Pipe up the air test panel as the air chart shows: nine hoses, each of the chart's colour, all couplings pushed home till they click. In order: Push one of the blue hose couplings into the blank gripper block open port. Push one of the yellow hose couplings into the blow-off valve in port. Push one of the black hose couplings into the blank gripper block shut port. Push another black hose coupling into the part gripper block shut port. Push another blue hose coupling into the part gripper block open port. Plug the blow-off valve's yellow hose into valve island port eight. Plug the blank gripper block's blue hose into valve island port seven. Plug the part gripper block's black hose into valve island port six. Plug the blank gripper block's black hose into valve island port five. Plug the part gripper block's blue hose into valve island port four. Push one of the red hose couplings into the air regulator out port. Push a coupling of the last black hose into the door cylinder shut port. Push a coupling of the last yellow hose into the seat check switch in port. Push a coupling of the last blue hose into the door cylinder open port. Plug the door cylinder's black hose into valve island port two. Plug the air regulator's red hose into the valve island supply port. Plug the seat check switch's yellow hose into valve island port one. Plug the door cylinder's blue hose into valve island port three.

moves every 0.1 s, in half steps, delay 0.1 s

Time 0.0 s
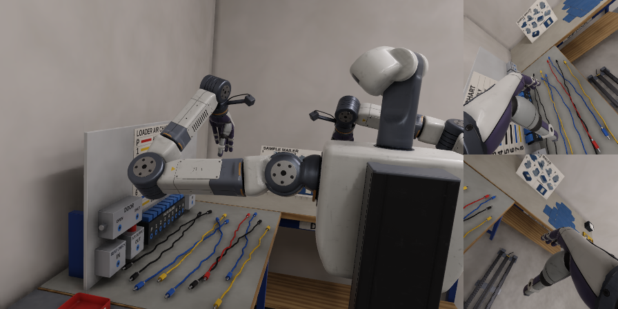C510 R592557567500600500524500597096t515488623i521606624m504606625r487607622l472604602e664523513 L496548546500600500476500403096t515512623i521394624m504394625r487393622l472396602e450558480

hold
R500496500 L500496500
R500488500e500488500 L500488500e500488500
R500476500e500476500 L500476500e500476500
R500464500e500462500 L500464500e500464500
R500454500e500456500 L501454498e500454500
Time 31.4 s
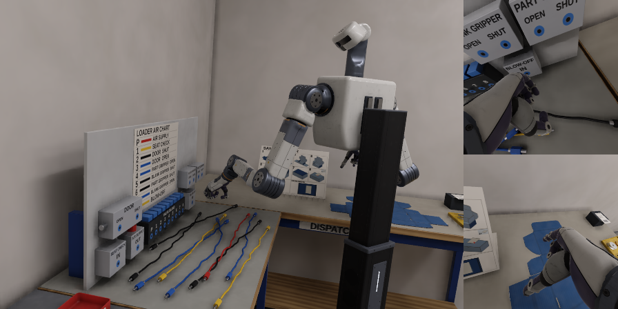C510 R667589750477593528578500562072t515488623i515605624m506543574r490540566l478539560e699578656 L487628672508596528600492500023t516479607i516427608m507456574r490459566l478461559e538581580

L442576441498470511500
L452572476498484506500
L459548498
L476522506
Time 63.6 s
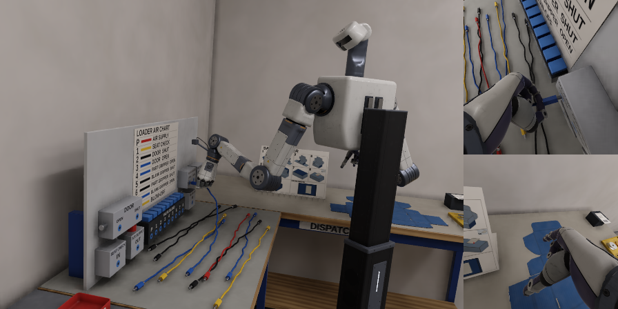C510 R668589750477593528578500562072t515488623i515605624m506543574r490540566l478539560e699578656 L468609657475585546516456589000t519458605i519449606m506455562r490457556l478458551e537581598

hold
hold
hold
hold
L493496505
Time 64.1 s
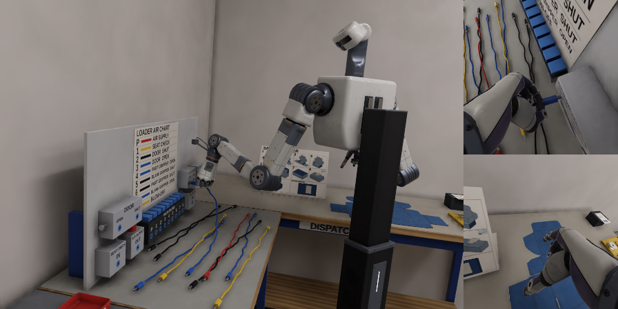C510 R668589750477593528578500562072t515488623i515605624m506543574r490540566l478539560e699578656 L468609657475585546516456589000t519458605i519449606m506455562r490457556l478458551e536581598

L488492508
L481492510
L475494507
L473498506502498501500
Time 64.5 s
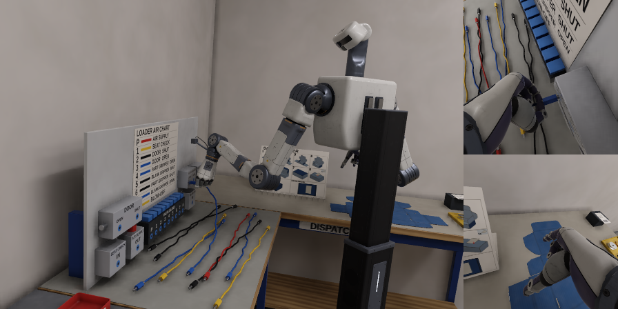C510 R668589750477593528578500562072t515488623i515605624m506543574r490540566l478539560e699578656 L467608658476585546516457589000t518458605i519448606m506455562r490457556l478458551e535580600

L475500504
hold
L480498501
L490500499
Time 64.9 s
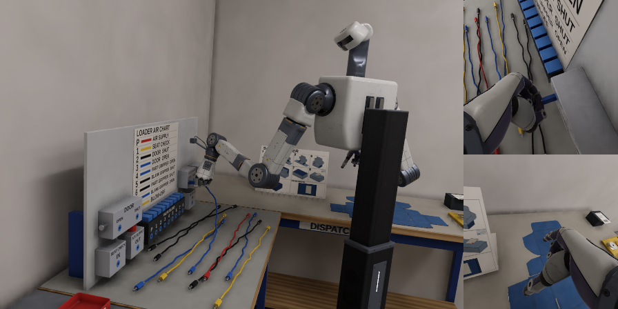C510 R669589750477593528578501562072t515488623i515605624m506543574r490540566l478539560e699578656 L466608658475585546515456589000t518457605i519449606m506455562r490457556l478458551e534580601

L500500497
L503500497
hold
hold
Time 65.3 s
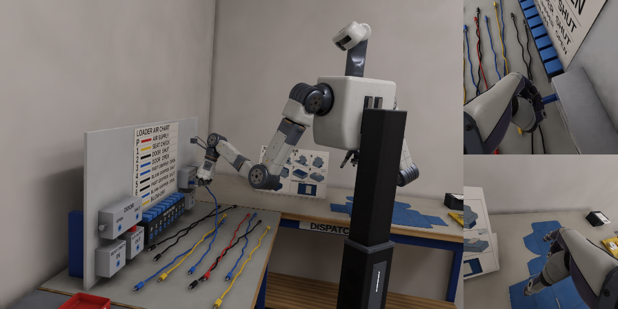C510 R667589750477593528578500562072t515488623i515605624m506543574r490540566l478539560e699578656 L466608658475585547515456589000t518457605i519449606m506455562r490457556l478458551e536580600

hold
Lt503481487i504517488
Lt503482488
Lt503483488i504516489
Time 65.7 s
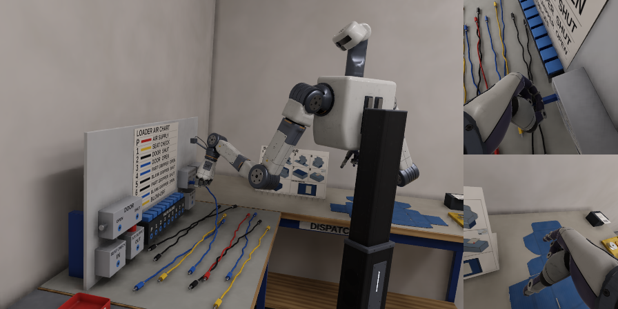C510 R667589750477593528578500562072t515488623i515605624m506543574r490540566l478539560e699578656 L466608658475585546515456589000t518457605i519449606m506455562r490457556l478458551e535580600

Lt503487491i503513492m500499499r500499499l500500499
Lt502490494i502510495
hold
Lm500501501l500500501
Lt502489493i502510494r500501501
hold
Ll501500500
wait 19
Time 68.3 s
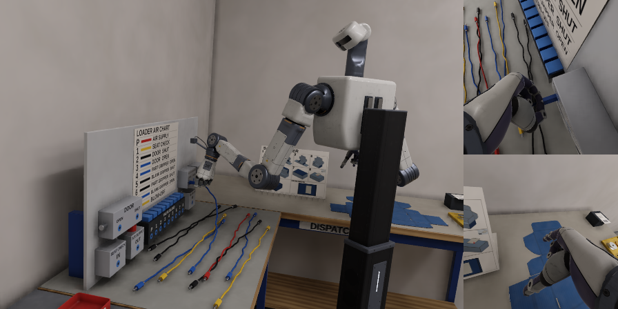C510 R667589750477593528578500562072t515488623i515605624m506543574r490540566l478539560e699578656 L466608658475585546515456589000t518458606i520449607m506455562r490457556l478458550e535580600

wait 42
Lt501496497i501502497m500501503r500501502l501501502
Lt500509500i499489500m500502507r500502506l501502505
Lt499515501i497482501m500501506r500501506l501503506
Lt500517500i497482501m500500506r500501504l500501506
Lt500512501m500499506r500500502
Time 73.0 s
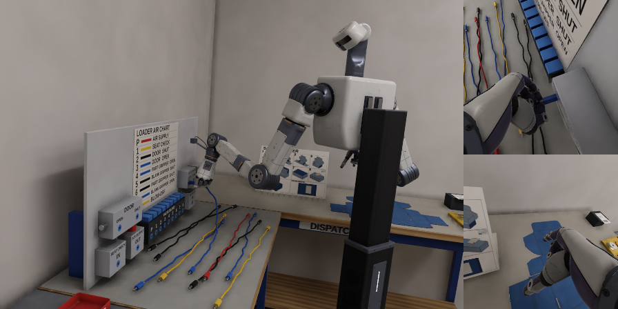C510 R667589750477593528578500562072t515488623i515605624m506543574r490540566l478539560e699578656 L466608658475585546515456589008t517469606i518435608m506457569r490459562l479461556e535580600

Lt500505500i499497500m500500505r500500502l500500502
Ll500500501
L498498499t500499500r500500502l500500501
L501494496
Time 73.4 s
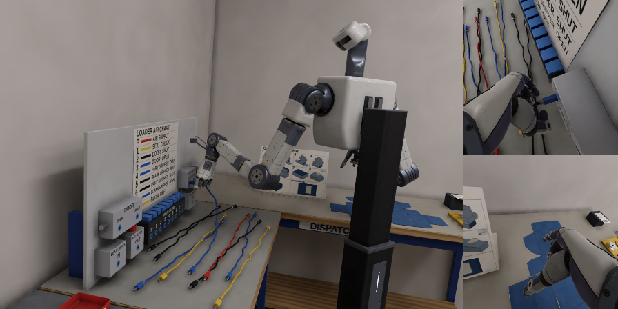C510 R667589750477593528578500562072t515488623i515605624m506543574r490540566l478539560e699578656 L466608658475585546515456589019t517477606i517429608m506457574r490459564l479461559e536580600

L501490493496500502500
L505482488479500503500r500501501
L506472487463502505500e480490520
L511466488455504509500e522500560
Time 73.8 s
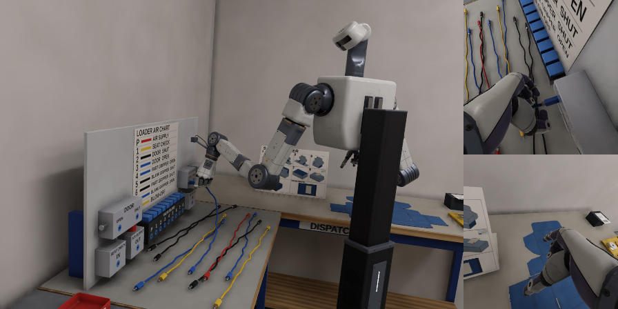C510 R667589750477593528578500562072t515488623i515605624m506543574r490540566l478539560e699578656 L466606656474587542516461591018t517476607i517430608m506457574r490459565l478461559e534580600

L516466488452506509500e562506587
L528466490454512507500e571508573
L539464492460528510500e554510524
L551470500471544512500e547520474
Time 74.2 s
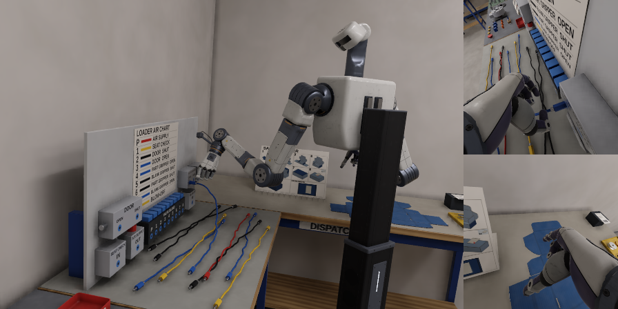C510 R667589750478593528578500562072t515488623i515605624m506543574r490540566l478539560e699578656 L469599653470594515522491597018t517476607i517430608m506457574r490460566l478461559e542580613

L565492514485558508500e547526443
L573512532496566505500e549524429
L578526547504570501500e546520423
L572534548510570498500e524512415
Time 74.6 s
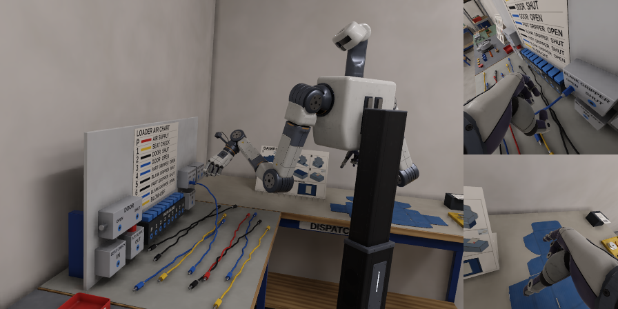C510 R667589750477593528578500562072t515488623i515605624m506543574r490540566l478539560e699578656 L481597655469594514556506583018t517476607i517430608m506457574r490460566l478461559e551584604

L561546540510572495500e499506398
L544554523507572495500e469492384
L529564507504572495500e461482378
L518570495503572497500e461474381
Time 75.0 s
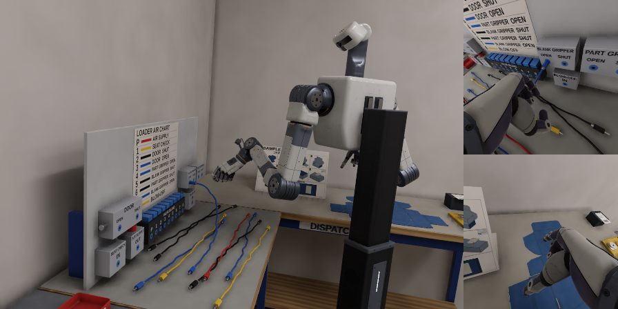C510 R668589750477593528578501562072t515488623i515605624m506543574r490540566l478539560e699578656 L495605664482593531588501547018t517476607i517430608m506457574r490460566l478461559e552586585

L514578491501574498500e459466386
L511586491501570498500e453460402
L509604489501564498500e454460425
L506612490501550498500e466470454
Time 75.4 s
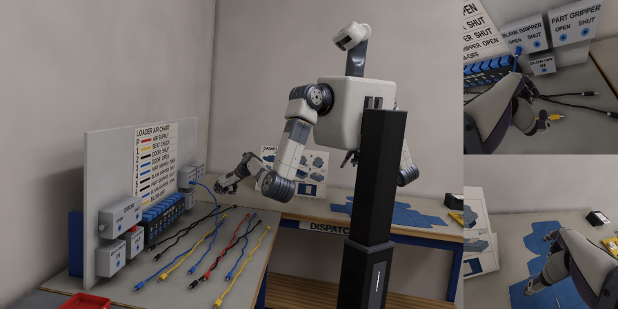C510 R668589750477593528578500562072t515488623i515605624m506543574r490540566l478539560e699578656 L499620663500594535600500499018t517476607i517430608m506457574r490460566l478461559e544579564

L501596493503528500500e485488484
L498566496502510501500
L497532500
L500510500500500500500
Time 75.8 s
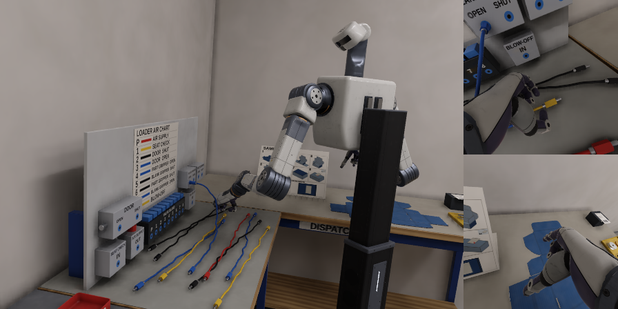C510 R667589750477593528578500562072t515488623i515605624m506543574r490540566l478539560e699578656 L500639661509593535597500476018t517476607i517430608m506457574r490460566l478461559e540576559

hold
hold
hold
hold
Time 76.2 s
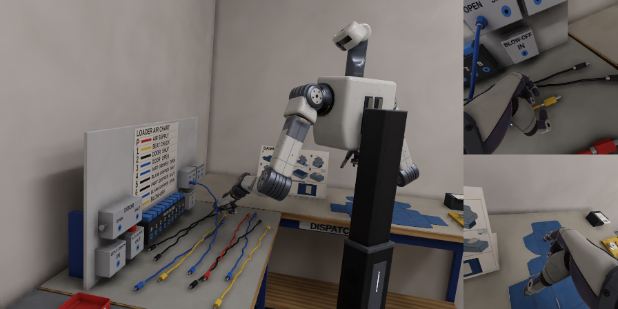C510 R668589750477593528578500562072t515488623i515605624m506543574r490540566l478539560e699578656 L500640661509593535597500476018t517476607i517430608m506457574r490460566l478461559e540576559

hold
hold
hold
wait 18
L493518502500498500500t500495500i500505500
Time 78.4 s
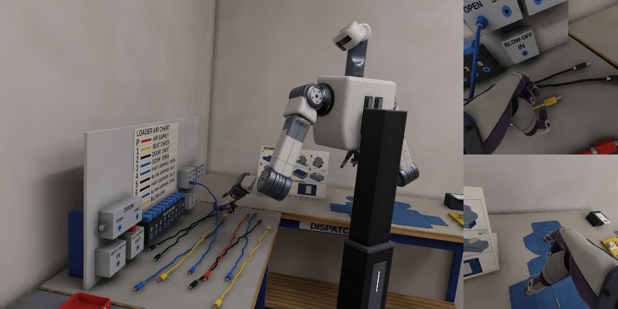C510 R667589750477593528578500562072t515488623i515605624m506543574r490540566l478539560e699578656 L500640661509593535597500476018t517476607i517430608m506457574r490460566l478461559e540576559

L487534502500496500500
L489538504i500505500
L496530502i500503500
L500518500t500499500
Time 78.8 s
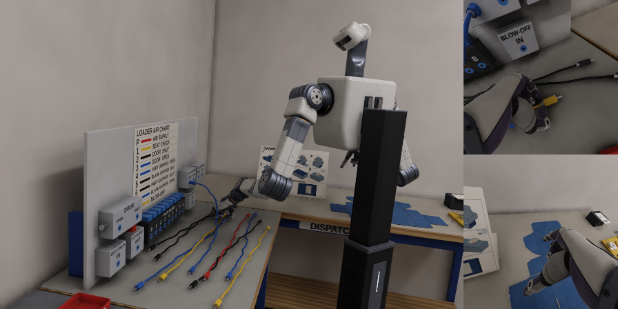C510 R667589750477593528578500562072t515488623i515605624m506543574r490540566l478539560e699578656 L498646662508593535597500477011t517472607i517435608m506457574r490460566l478461559e541578562

L500506500t500498500
Lt500498499i501505498m500500499l501500499
Lt501492496i502510495m500500497r500500497l501500497
Lt501489495i502512494m500500497
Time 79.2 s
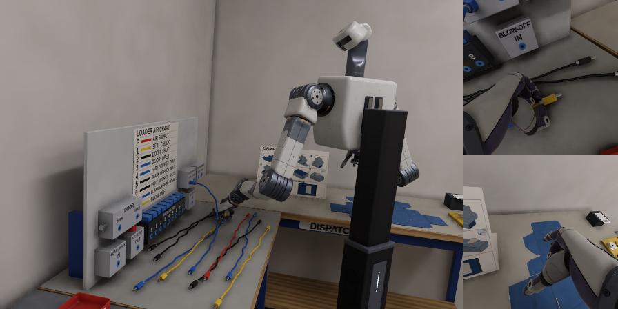C510 R668589750477593528578500562072t515488623i515605624m506543574r490540566l478539560e699578656 L498647662508593535597500477006t517469606i518439607m506457574r490460566l479461559e542578563

Lt500502501i499496502m500500501r500500501l500500501
Lt499506503i498491504l500500502
Lt499508504i498490505
Li499496502l500500501
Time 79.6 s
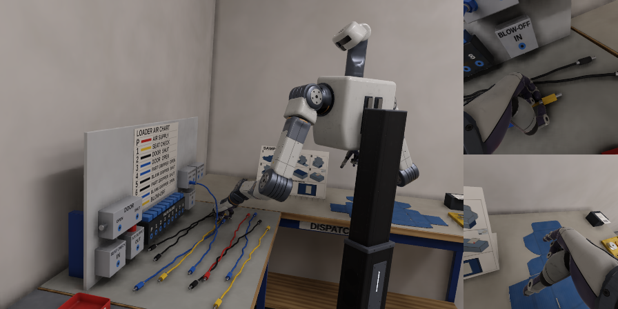C510 R667589750477593528578500562072t515488623i515605624m506543574r490540566l478539560e699578656 L498647662508593535597500477006t518468605i518438607m506457574r490460566l479461559e542578563

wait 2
Lt500496500i501505500
L501502498
Li501506500
L498502499t500497500i501506500
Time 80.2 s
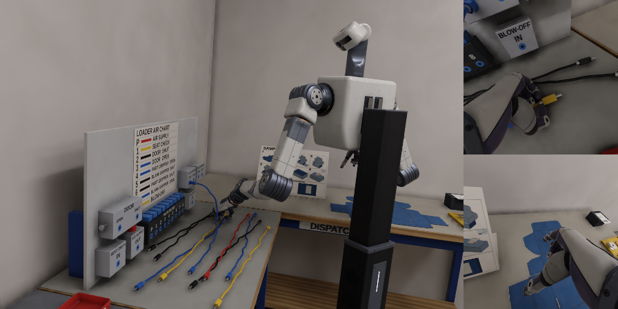C510 R668589750477593528578500562072t515488623i515605624m506543574r490540566l478539560e699578656 L498647662508593535597500477005t518468607i518439608m506457574r490460566l479461560e542578563

Li501506500
Lt500498500i500506500
R500500500 Lt499502500i500505499
L500500500i501506499
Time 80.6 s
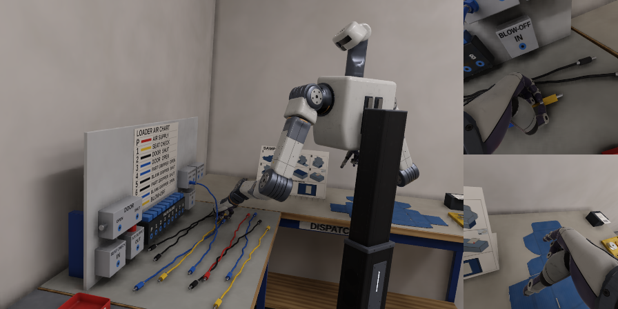C510 R668589750477593528578500562072t515488623i515605624m506543574r490540566l478539560e699578656 L498647662508593535597500477000t518465607i519446609m506457574r490460566l479461560e542578563

L500498500i501505498
L500490500t500499500i500501499
L500480500t501490495i501508494m500500499r500500499l500500499
L500470500t502484492i503514490m500500497r500500497l500500497
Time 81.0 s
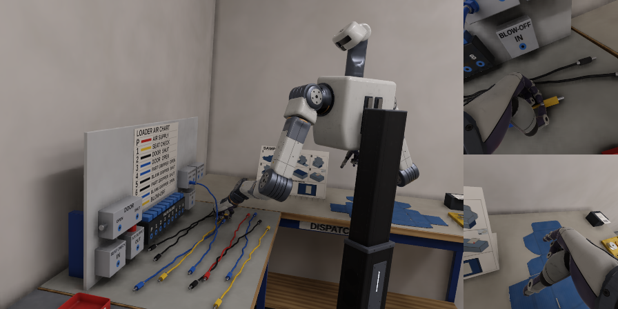C510 R667589750477593528578500562072t515488623i515605624m506543574r490540566l478539560e699578656 L498646662508593535597500477000t518467607i519449608m507457574r490460566l479461560e542578562

L502462501t501487494i502512492l501500497
L500452503m500500497r500500497
L499456502m500500497r500500497l501499498e482490490
L500474500t501487493m500500497l500500498
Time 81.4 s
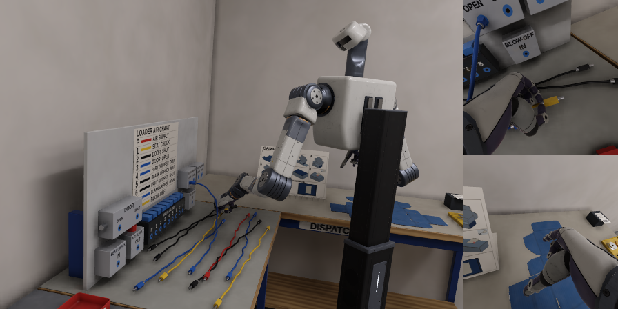C510 R668589750477593528578500562072t515488623i515605624m506543574r490540566l478539560e699578656 L498639662508593535597500477000t518465606i519449608m507457571r490460563l479461557e540577560

Lt501486493i503513491m500500497r500500497l500500498
Lm500500497r500500497l500500498
Lt501485492i503514490m500500497l500499498
Lm500500497r499499498l500499498
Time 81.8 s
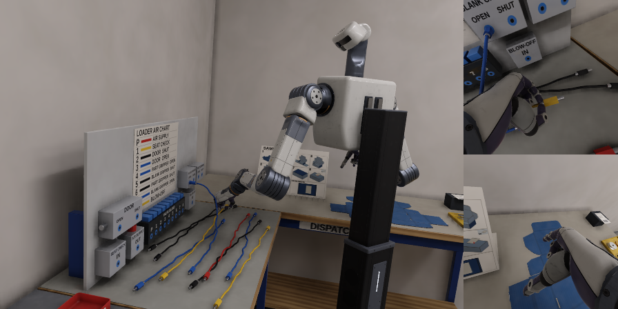C510 R667589750477593528578500562072t515488623i515605624m506543574r490540566l478539560e699578656 L498636662508593535597500477000t518465606i519449608m507457567r491460559l479460554e539576559

Li503515489l500499498
Lt501484491m500499498r500499498
Lt502483491r500499499l500499499
Lt502483490i504516488m500499499
Lr500498499
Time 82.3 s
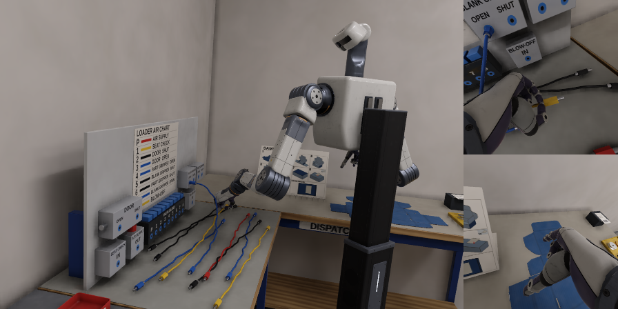C510 R668589750477593528578500562072t515488623i515605624m506543574r490540566l478539560e699578656 L498636662508593535597500477000t518464606i520449608m507456563r490459557l478458551e539576559

L497488503500494500500t502482489i504517487
L493464508500482497500
L488454514500464494500t502481489
L486464519499444492500t502480488i504519485
